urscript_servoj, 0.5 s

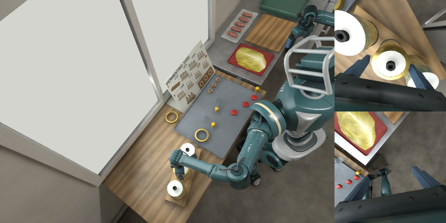R joints 100 73 -81 115 -79 105 -127, 379 -335 286, 0 0 -100, -17 -99 0, 110. L joints 68 125 -90 95 -78 71 -150, 132 662 150, 0 0 -100, -89 46 0, 101. Torso joints 395. Base. Camera -214 710 1400, 49 -11 -87, -49 -86 -16
servoj([1.7417, 1.2787, -1.4140, 2.0117, -1.3849, 1.8349, -2.2088]) # right
rq_move(0) # right
servoj([1.1820, 2.1848, -1.5662, 1.6604, -1.3681, 1.2378, -2.6098]) # left
rq_move(21) # left
set_torso([0.395])
set_base([0.000, 0.000, 0.0000])

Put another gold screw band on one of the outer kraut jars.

servoj([1.7430, 1.2779, -1.4131, 2.0104, -1.3835, 1.8369, -2.2087]) # right
servoj([1.1203, 1.9557, -1.3558, 1.4077, -1.3731, 1.3969, -2.3379]) # left
rq_move(5) # left
set_torso([0.393])
